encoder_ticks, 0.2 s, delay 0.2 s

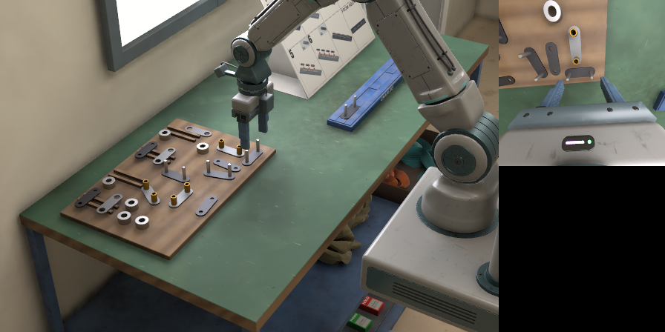R joints 0 32 -3 105 3 44 -6, 555 -20 73, -1 0 -100, 2 -100 0, 71. Torso joints 495. Base. Camera -254 1257 1058, 44 -69 -58, -85 -53 -2
2044,2410,2009,3248,2080,2545,1980,71,495,0,0,2048

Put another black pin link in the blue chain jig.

2043,2412,2010,3246,2081,2542,1982,71,495,0,0,2048
